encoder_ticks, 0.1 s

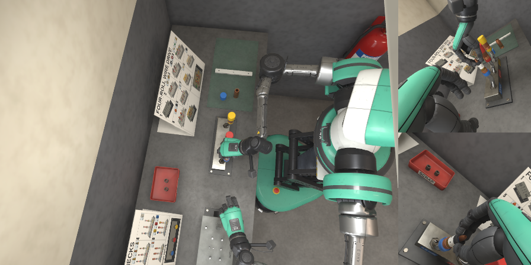R joints 87 9 -84 101 44 -96 86, 458 97 177, 2 -3 -100, 100 0 2, 11, tips 15 31 125, 23 57 125, 7 56 126, -10 43 56, -22 42 51. L joints -50 85 51 106 145 -60 -76, 419 305 209, 15 -38 -91, -31 86 -41, 40, tips 15 -19 124, 24 -74 126, 6 -74 125, -10 -40 66, -22 -39 60. Torso joints 281. Base. Camera 493 336 1281, 8 -28 -96, -99 -13 -5
3036,2156,1092,3201,2552,950,3027,11,15,31,125,23,57,125,7,56,126,-10,43,56,-22,42,51,1481,3020,2630,3251,3695,1361,1180,40,15,-19,124,24,-74,126,6,-74,125,-10,-40,66,-22,-39,60,281,0,0,2048

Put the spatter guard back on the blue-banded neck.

3032,2157,1089,3204,2548,952,3030,0,16,46,121,22,50,122,6,48,122,-11,43,56,-21,42,51,1482,3020,2631,3251,3695,1361,1180,40,15,-19,124,24,-74,126,6,-75,125,-10,-40,66,-21,-39,60,281,0,0,2048
